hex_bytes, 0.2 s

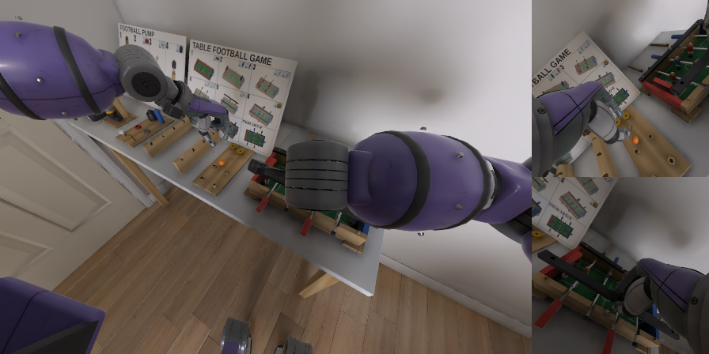R 99 346 232, 1 100 5, 51 -5 86, 11, tips 15 34 124, 23 60 126, 6 60 125, -10 43 56. L -131 325 393, 0 100 0, -71 0 -70, 13, tips 15 -27 124, 15 -67 125, 6 -44 74, -10 -40 66. Base. Head 14 52. Camera 1237, 0 78 62, 100 0 0

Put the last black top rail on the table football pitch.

7FE7C7898800800800FFF800800800800800800800800800800800800800800800800800800DD0800800800800800800800800800800800800800800800800800
